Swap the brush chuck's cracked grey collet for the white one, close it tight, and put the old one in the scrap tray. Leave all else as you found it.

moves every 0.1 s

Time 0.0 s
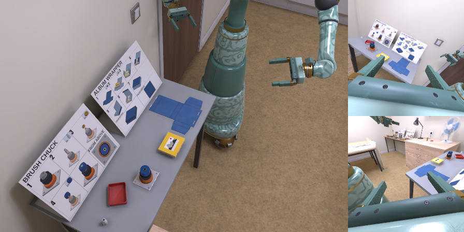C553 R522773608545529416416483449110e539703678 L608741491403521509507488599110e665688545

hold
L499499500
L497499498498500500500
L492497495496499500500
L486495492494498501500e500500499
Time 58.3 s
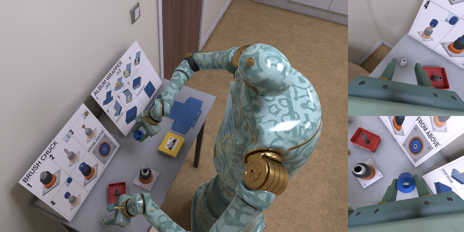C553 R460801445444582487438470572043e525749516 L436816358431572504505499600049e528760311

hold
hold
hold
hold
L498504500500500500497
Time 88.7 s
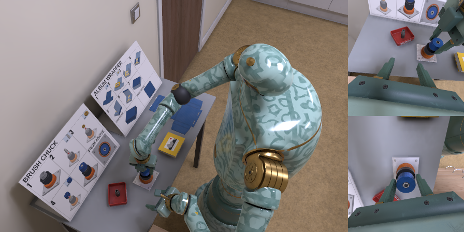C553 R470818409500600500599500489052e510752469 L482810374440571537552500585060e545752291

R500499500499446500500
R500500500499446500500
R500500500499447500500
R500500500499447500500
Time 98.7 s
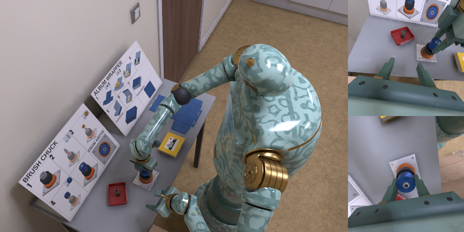C553 R470818409500600500581500441042e510753469 L482810374440571537552500585060e545752291

R500500500501555500500
R500500500501554500500
R500500500501554501500
R500500501502554501500
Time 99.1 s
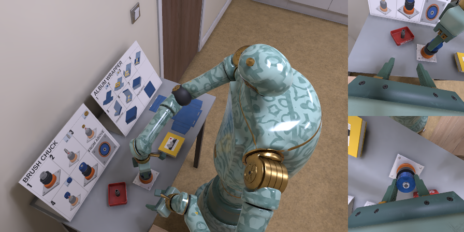C553 R470818409500600499513499401042e511754469 L482810374440571537552500585060e545752291

R500500501502555500500
R500500500502557500500
R500500500499480500490
R502499500499456500490
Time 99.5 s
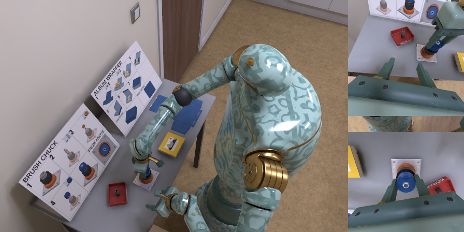C553 R470818409500600499490499400044e512754468 L481810374440571537552500585060e545752291

R501499500500476500490
R501499500500495500490
hold
R501500500500507500500
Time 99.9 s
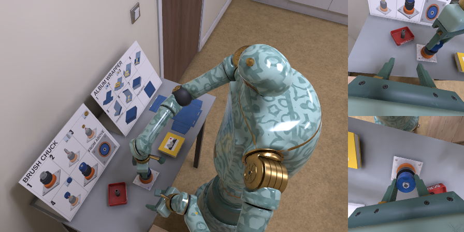C553 R470818409500600499498499400042e512754468 L481810374440571537552500585060e545752291

R501500500500522500500
R500500500501536500500
R500500500501541500500
R501500500501534500500
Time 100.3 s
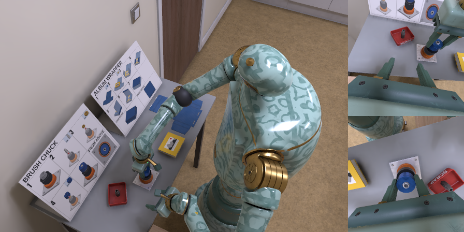C553 R470818409500600499452499412043e512755468 L481810374440571537552500585060e545752291

R500500500501517501500
R501500500501507500500
hold
hold
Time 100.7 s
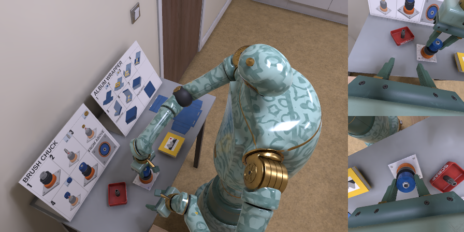C553 R470818409500600499444499417043e512755468 L481810374440571537552500585060e545752291

R501500500500501500516
hold
hold
hold
R500496500
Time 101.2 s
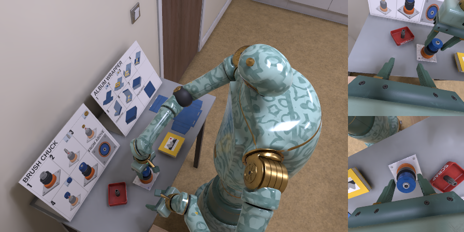C553 R471818409500600499444499417059e513755468 L482810374440571537552500585060e545752291

R500489500
R500481501500500500506
R501474501500499501500
R502473501499497504500
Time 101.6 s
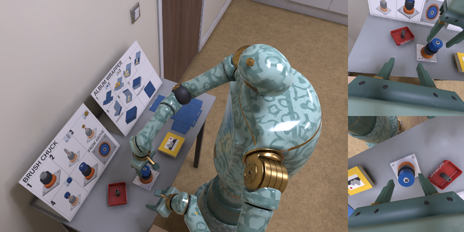C553 R471811409499600499444498417065e511753471 L481810374440571537552500585060e545752291

R504477502497494508503
R505480504496492511505
R506481504495491513500
R506482504494491513500
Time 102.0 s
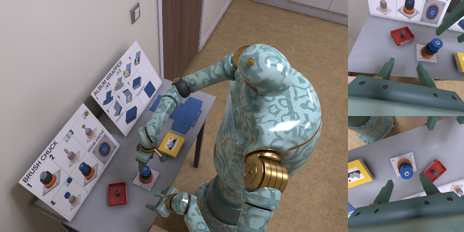C553 R472801410483598492454485412070e512754481 L482810374440571537552500585060e545752291

R506482503494491513500
R506481503495492513504
R506482503495492512500
R505485502496493510500
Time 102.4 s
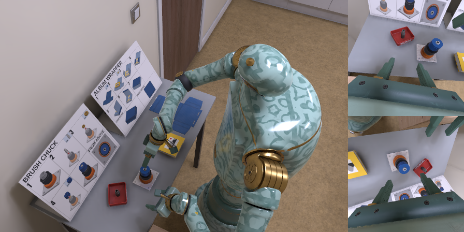C553 R475793411466592481470470409074e515755491 L482810374440571537552500585060e545752291

R503490502497495507500
R502494501498497504500
hold
R501499500500500501500
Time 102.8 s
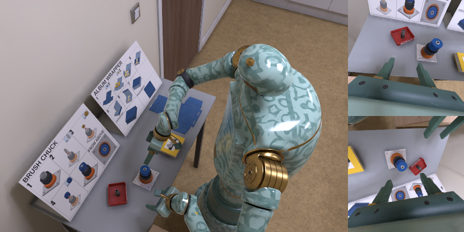C553 R476790412460589476477465409074e517755494 L482810374440571537552500585060e545752291

hold
hold
R500500500
hold
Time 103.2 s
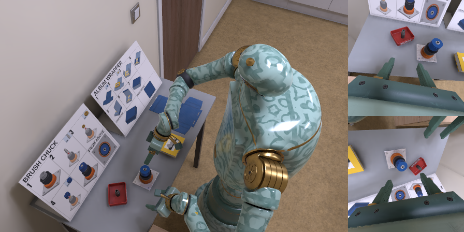C553 R476790412460588476477465409074e517755494 L482810374440571537552500585060e545752291

hold
hold
hold
hold
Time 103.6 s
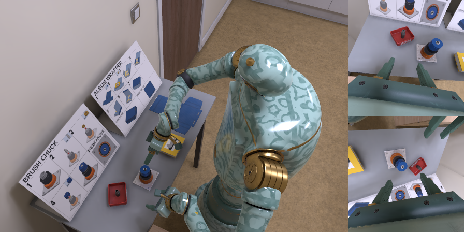C553 R476790412460588476477465409074e517755494 L482810374440571537552500585060e545752291

hold
hold
hold
hold
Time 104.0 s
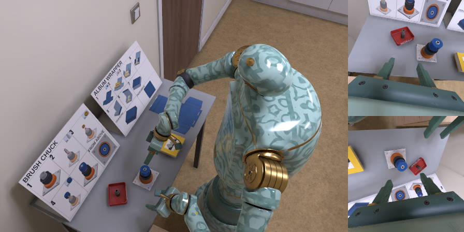C553 R476790412460588476477465409074e517755494 L482810374440571537552500585060e545752291

done
